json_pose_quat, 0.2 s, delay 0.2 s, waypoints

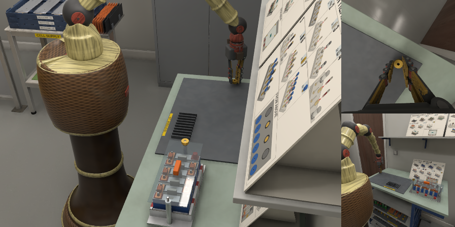R 684 217 44, 0 0 -100, 89 45 0, 25. Base. Camera 707 -1544 1136, -16 79 -59, 99 16 -4
{"arm": {"position": [0.684, 0.217, 0.044], "rotation": [0.000, 0.524, 0.852, -0.003], "gripper": 0.025}, "base": [0.000, 0.000, 0.000]}

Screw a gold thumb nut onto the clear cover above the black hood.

{"arm": {"position": [0.672, 0.164, 0.134], "rotation": [0.000, 0.440, 0.898, -0.005], "gripper": 0.015}, "base": [0.000, -0.001, 0.000]}
